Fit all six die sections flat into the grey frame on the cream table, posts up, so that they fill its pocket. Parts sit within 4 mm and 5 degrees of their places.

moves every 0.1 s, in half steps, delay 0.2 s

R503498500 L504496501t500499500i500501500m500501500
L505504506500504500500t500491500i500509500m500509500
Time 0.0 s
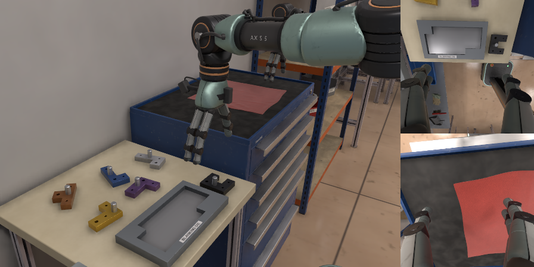C526 R578598594500600500445500417126t500425646i512574647m488574647e641565553 L508589421500600500555500584126t500575645i512426647m488426647e566520367

L505518516500510500500t500488500i500512500m500512500
L509536531499516502500t500489500i500511500m500511500
L511552550499524502500t500492500i500511500m500511500
R503500502 L511562563500530500500t500493500i500511500m500511500
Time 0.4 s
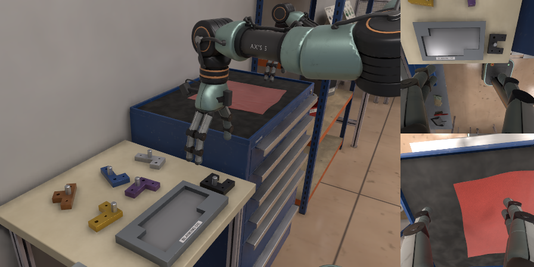C526 R578598594500600500445500417126t500425646i512574647m488574647e641565553 L509592424500600500559500581112t500565646i512436647m488436647e567527369

L514574572500536500500t500494500i500511500m500511500
L517582579499540502500t500494500i500511500m500511500
L517584579499540502500t500494500i500511500m500511500
L515572568499534502500t500493500i500511500m500511500
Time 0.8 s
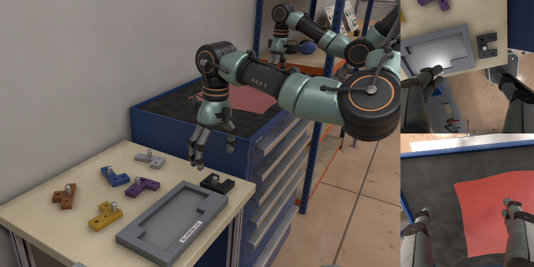C526 R578598594500600500445500417126t500425646i512574647m488574647e641565553 L511607437501600500576499565091t500557646i512449647m488449647e573553386

L511558550500524503500t500492500i500511500m500511500
L508542530500516503500t500491500i500512500m500512500
L503520512t500491500i500512500m500512500
Lt500491500i500512500m500512500
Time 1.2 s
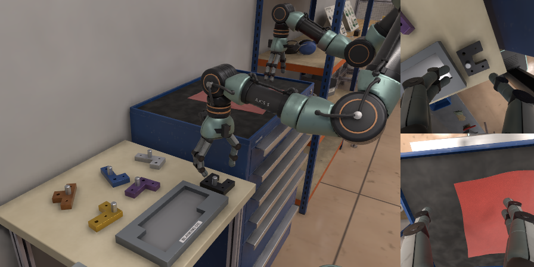C526 R578598594500600500445500417126t500425646i512574647m488574647e641565553 L513622450500600500589500546070t500548646i512462647m488462647e580567406

L503498500500500500500t500491500i500513500m500513500
L503498500t500489500i500506500m500506500
Lt500488500i500506500m500506500
Lt500487500
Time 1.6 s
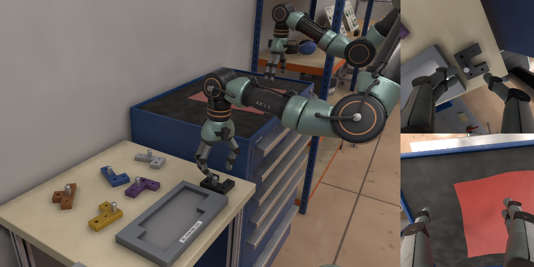C526 R578598594500600500445500417126t500425646i512574647m488574647e641565553 L513624451500600500590500544044t500538646i512476647m488476647e581569409

Lt500498499i500503499m500503499
Lt500494498i500506498m500506498
L504496498t500495500i500501500m500501500
Lt500492498i500504499m500504499
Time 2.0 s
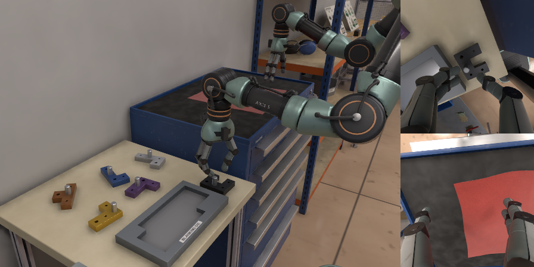C526 R578598594500600500445500417126t500425646i512574647m488574647e641565553 L513624451500600500590500544030t500527646i512480647m488480647e581569409

Lt500489497i500507498m500507498
Lt500499500i500499500m500499500
Li500496501m500496501
Lt500503502i500498502m500498502
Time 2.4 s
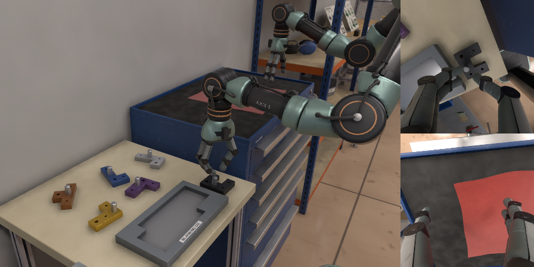C526 R578598594500600500445500417126t500425646i512574647m488574647e641565553 L514624451500600500590500544014t500517643i512486645m488486645e581569409

L500512500t500497501i500503501m500503501
L499534502
L500542503t500496500i500505500m500505500
L503534500t500495500i500505500m500505500
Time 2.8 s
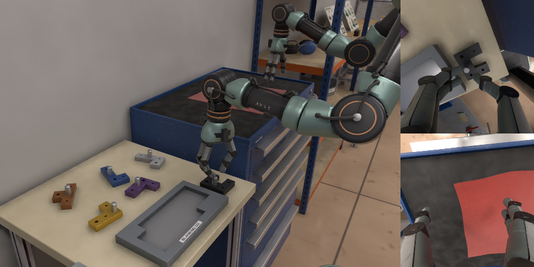C526 R578598594500600500445500417126t500425646i512574647m488574647e641565553 L513626451500600500590500544017t500518645i512484647m488484647e581569409

L503520500t500495500i500505500m500505500
Lt500495500i500505500m500505500
Lt500501500i500501500m500505500
Lt500501500m500505500
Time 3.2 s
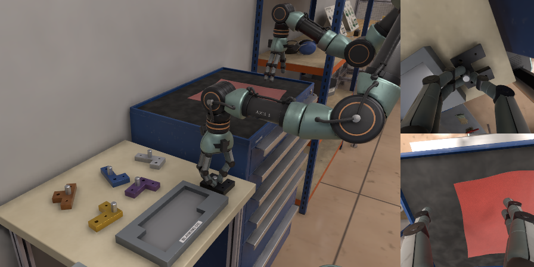C526 R578598594500600500445500417126t500425646i512574647m488574647e641565553 L513633452500600500590500544007t500513646i512489647m488489647e582570411

Lt500495498i500505498m500503498
Lt500488495i500510496m500507496
Lt500485494i500512495m500509495
Lt500488495i500510496m500506497
hold
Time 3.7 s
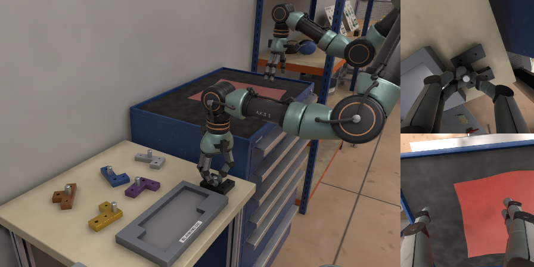C526 R578598594500600500445500417126t500425646i512574647m488574647e641565553 L513633452500600500590500544002t500512645i512491647m488495645e582570412

Li500511495m500501499
L501490498
L501480498
L502454501t500488495i500512495m500503499
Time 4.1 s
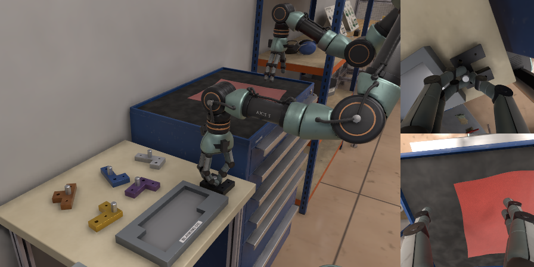C526 R578598594500600500445500417126t500425646i512574647m488574647e641565553 L513633452500600500590500544000t500511645i512490647m488496644e582570411

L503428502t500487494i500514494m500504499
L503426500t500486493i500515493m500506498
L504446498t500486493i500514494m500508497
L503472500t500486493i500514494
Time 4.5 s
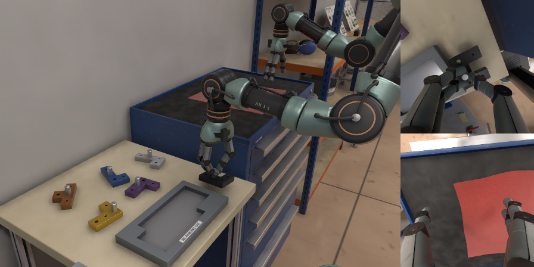C526 R578598594500600500445500417126t500425646i512574647m488574647e641565553 L513623451500600500590500544000t500509644i512490647m488497644e581569409

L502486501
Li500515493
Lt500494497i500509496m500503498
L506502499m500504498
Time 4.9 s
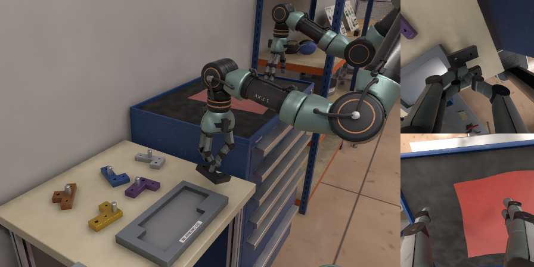C526 R578598594500600500445500417126t500425646i512574647m488574647e641565553 L513618451500600500590500544000t500503642i512496645m488499644e579568407

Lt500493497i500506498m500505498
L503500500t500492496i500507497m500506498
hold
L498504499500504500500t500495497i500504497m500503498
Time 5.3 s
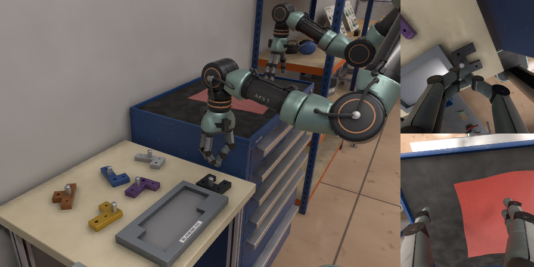C526 R578598594500600500445500417126t500425646i512574647m488574647e641565553 L513618451500600500590500544000t500504643i512497645m488498644e579568407

L492514497500508500500t500505500i500494500m500493501
L488524496500510500500t500514502i500485501m500484502
L486530495500512500500t500516503i500484502m500483503
L491522496i500488502
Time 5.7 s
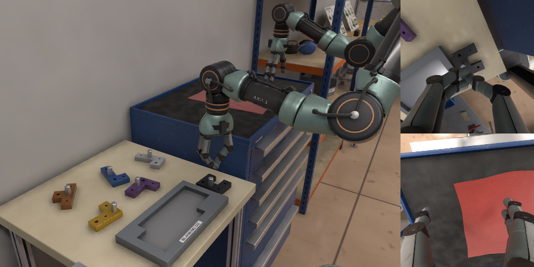C526 R578598594500600500445500417126t500425646i512574647m488574647e641565553 L512620451500600500591500541000t500506642i512495645m488496644e579568408

L497508498502504501500
hold
Lm500499500
hold
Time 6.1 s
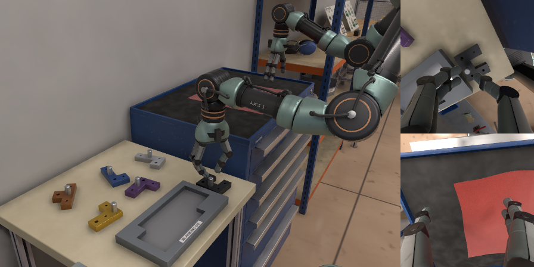C526 R578598594500600500445500417126t500425646i512574647m488574647e641565553 L510624451500600501593500536022t500520645i512481647m488481647e578568409

hold
L506518499500496500500t500495500i500505500m500506500
L507538500498492499500
L507540500t500495500i500505500m500506500
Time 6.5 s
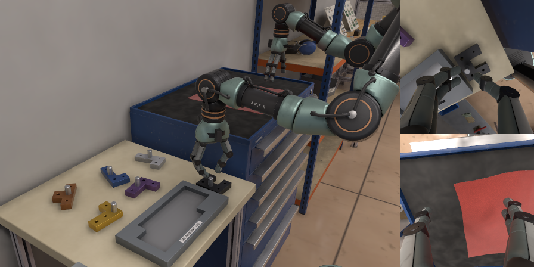C526 R578598594500600500445500417126t500425646i512574647m488574647e641565553 L510625451500600501593500536022t500520646i512481647m488481647e578568409

L504528501t500495500i500505500m500506500
L503514500t500495500i500505500m500506500
L503504500t500495500i500505500m500506500
Lt500495500i500500499m500506500
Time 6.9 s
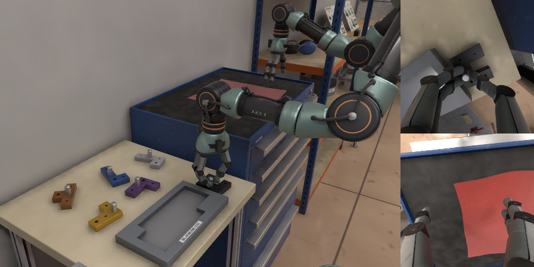C526 R578598594500600500445500417126t500425646i512574647m488574647e641565553 L511633450501600500592499539009t500514646i512487647m488488647e580569412

L503498500t500497499i500503499m500503499
Lt500492496i500507497m500505497
Lt500489494i500511496m500508496
Lm500507496
Lt500489495i500511496m500506498
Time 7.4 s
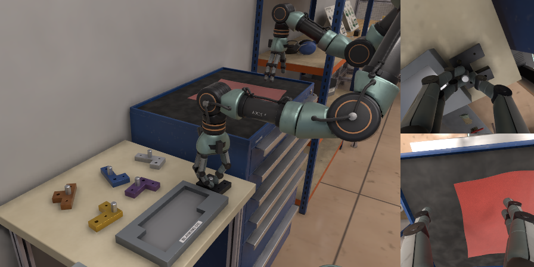C526 R578598594500600500445500417126t500425646i512574647m488574647e641565553 L511633451501600500592499539003t500511646i512488647m488493647e580569412

Li500512496m500503499
Lm500502499
L502486501m500501499
L502474501
L501446498t500488494i500513494m500502499
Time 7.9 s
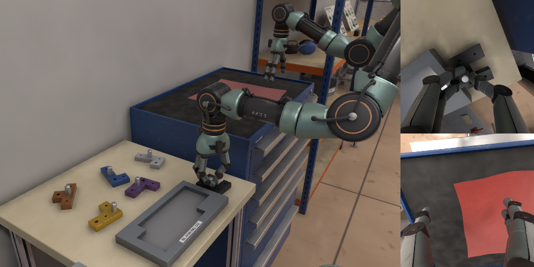C526 R578598594500600500445500417126t500425646i512574647m488574647e641565553 L511633451501600500592499539000t500510645i512489647m488497645e580569412

L503426500t500487494i500515494m500504499
L503430500t500486493i500516492m500505498
L504454501t500486493i500517492m500506498
L503476500t500486493i500518492
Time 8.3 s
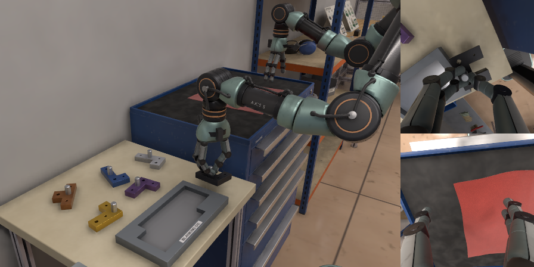C526 R578598594500600500445500417126t500425646i512574647m488574647e641565553 L511622451500600500592500539000t500508645i512488647m488497645e579568409

Lm500503499
hold
hold
Lt500485493i500519491
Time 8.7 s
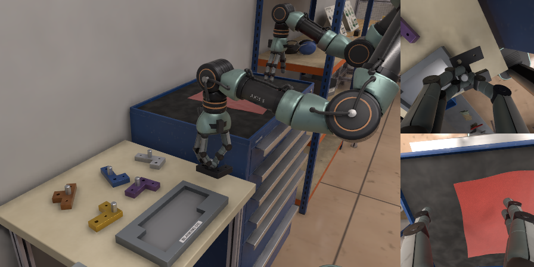C526 R578598594500600500445500417126t500425646i512574647m488574647e641565553 L511618450501600500592499539000t500508645i512488647m488499644e578567408

hold
hold
hold
L495494489502498501500
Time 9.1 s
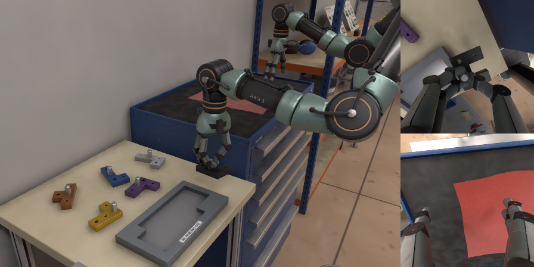C526 R578598594500600500445500417126t500425646i512574647m488574647e641565553 L511618450501600500592499539000t500508645i512488647m488498645e578567408

L484496474503496502500
L469498448503494502500i500520491m500501500
L454498427506492502500
L447498414509492501500
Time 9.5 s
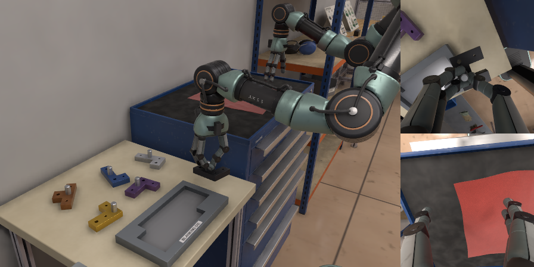C526 R578598594500600500445500417126t500425646i512574647m488574647e641565553 L508619447500600501591500541000t500508645i512488647m488498645e577565405

L445498410509490501500
L443496409508490503500
L443496411508490503500i500521490
L443496409506490502500
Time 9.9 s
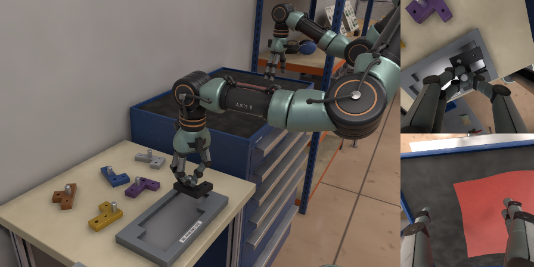C526 R578598594500600500445500417126t500425646i512574647m488574647e641565553 L496620428499600507588498547000t500507645i512488648m488498645e570556394

L445496413506490502500
L458496429506492502500
L471498449503494502500
R504498501 L486508472
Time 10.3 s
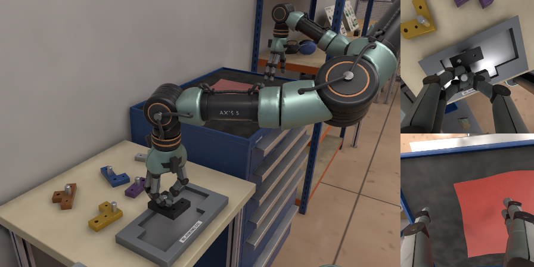C526 R578598594500600500445500417126t500425646i512574647m488574647e641565553 L483620410498599512584495553000t500507645i512488648m488498645e563548391

L497518490
L504514501
Lt500486493i500522489m500501500
L504494501
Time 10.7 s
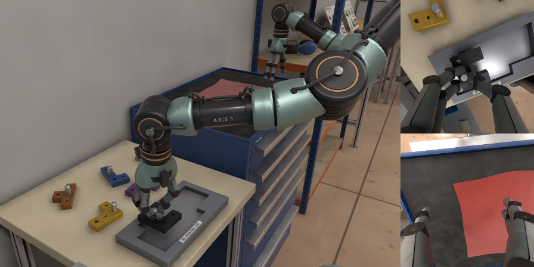C526 R578598594500600500445500417126t500425646i512574647m488574647e641565553 L479624404497599513584495555000t500507645i512488648m488498645e559547394

hold
hold
hold
hold
L505492504i500522488m500500501
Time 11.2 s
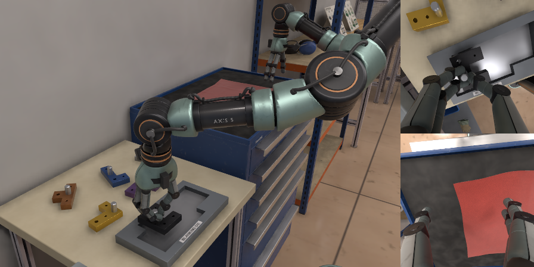C526 R578598594500600500445500417126t500425646i512574647m488574647e641565553 L479625404497599513584496555000t500507645i512488647m488498645e559547394

L505490504
hold
hold
hold
L504498501503498500500
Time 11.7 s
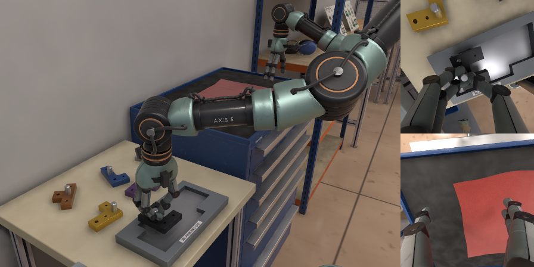C526 R578598594500600500445500417126t500425646i512574647m488574647e641565553 L479624405497599513584496555000t500508645i512488647m488498646e559547394

L504502501503496500500
L504504501503496500500
L504504501
L504504501
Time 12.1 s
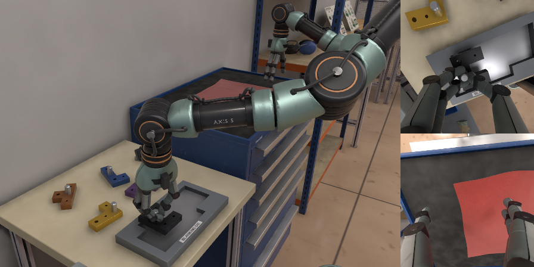C526 R578598594500600500445500417126t500425646i512574647m488574647e641565553 L480625405497599514583495556000t500508645i512488647m488498646e559547395

L503504502
L502506501
L499506502
L500504500
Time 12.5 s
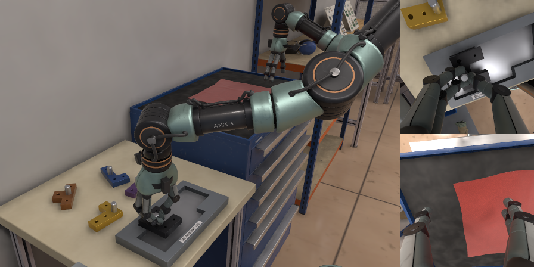C526 R578598594500600500445500417126t500425646i512574647m488574647e641565553 L480628405497599515582494557000t500508645i512488647m488498646e558548396

L502502501
hold
Li500522488m500498500
hold
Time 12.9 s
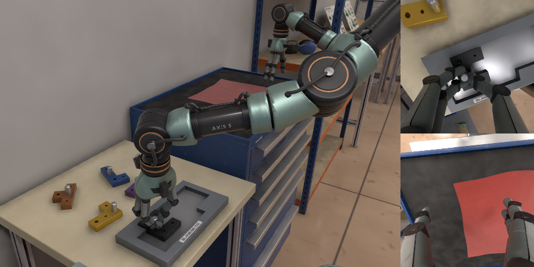C526 R578598594500600500445500417126t500425646i512574647m488574647e641565553 L479630405497599515582494557000t500508645i512488647m488498646e557548399

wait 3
L504496498
hold
Li500520490m500499501
hold
hold
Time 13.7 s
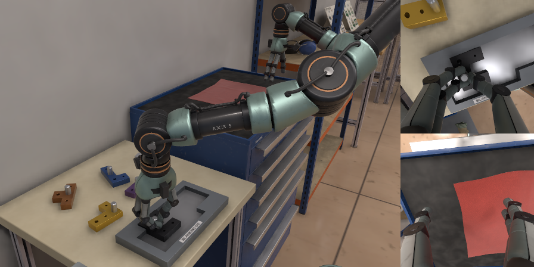C526 R578598594500600500445500417126t500425646i512574647m488574647e641565553 L479630405497599515582494557000t500507645i512488647m488498645e557548399

Lt500507500i500495499m500500499
Lt500506498
Li500495499
Lt500508500i500494500m500499501
L503500502t500506502i500493501
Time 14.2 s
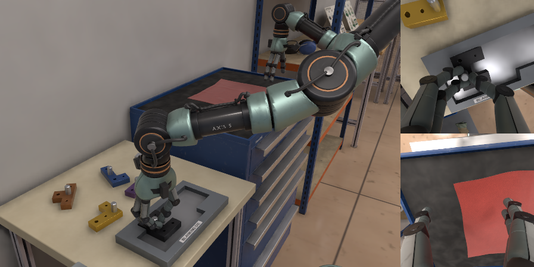C526 R578598594500600500445500417126t500425646i512574647m488574647e641565553 L479630405497599514582494557003t500512644i512485646m488499644e557548399

L503500502t500503502i500496501
Li500499501
Li500501500
hold
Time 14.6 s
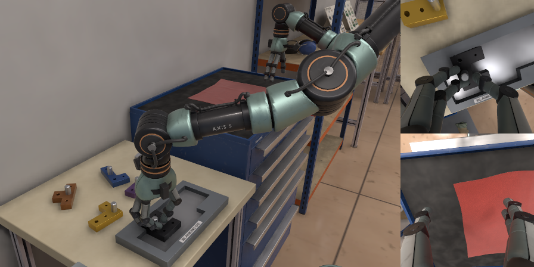C526 R578598594500600500445500417126t500425646i512574647m488574647e641565553 L479630405497599514582494557012t500518645i512479647m488498645e557548399

Li500501500
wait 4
L503496502
hold
hold
Lt500502500i500502499m500483501
Lt500503500i500501499m500481500
Lt500503500m500477500
Lm500483500
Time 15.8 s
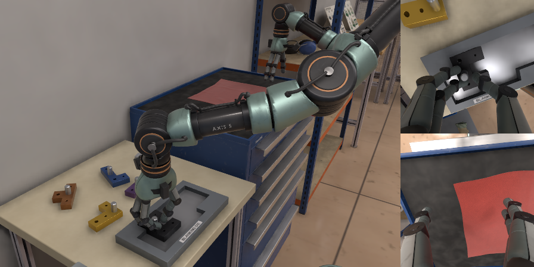C526 R578598594500600500445500417126t500425646i512574647m488574647e641565553 L479630405497599515582494557014t500518645i512481647m488492645e557548399

L503494500
L503476500m500502501
L505460504m500507501
L511468515497506500500
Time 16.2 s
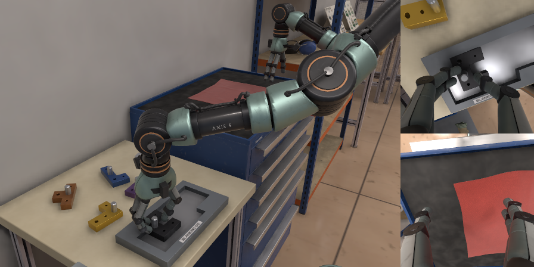C526 R578598594500600500445500417126t500425646i512574647m488574647e641565553 L479630405497599515582494557026t500520645i512481646m488473646e557548399

L515484533496514502500
L521492563496526502500m500502500
L529492588496536502500
L538492604493542502500m500505499
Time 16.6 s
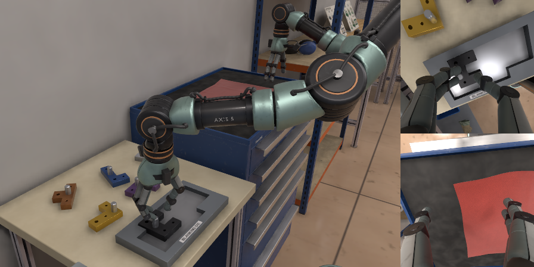C526 R578598594500600500445500417126t500425646i512574647m488574647e641565553 L480624409497599512586496551024t500520645i512481646m488477647e560548395

L538490604490544503500
L536490606493546502500m500501500
L535490608493546502500
L535490608492546501500
